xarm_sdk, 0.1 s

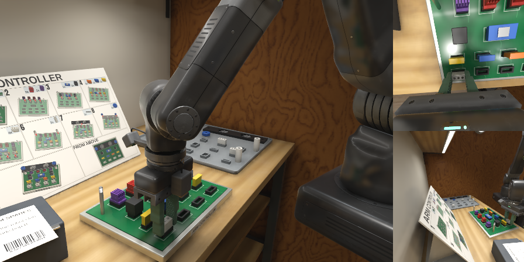R 271 391 43, 0 0 -100, 33 -94 0, 29. Base. Camera -105 638 375, 73 -61 -32, -63 -78 4
arm.set_servo_cartesian([271.3, 391.3, 42.9, 180.0, -0.1, 19.2])
arm.set_gripper_position(223)
base.move(0.0, 0.0, 0.0)

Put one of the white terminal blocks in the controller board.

arm.set_servo_cartesian([271.5, 391.3, 44.2, 180.0, -0.2, 19.2])
arm.set_gripper_position(324)
base.move(0.0, 0.1, 0.0)
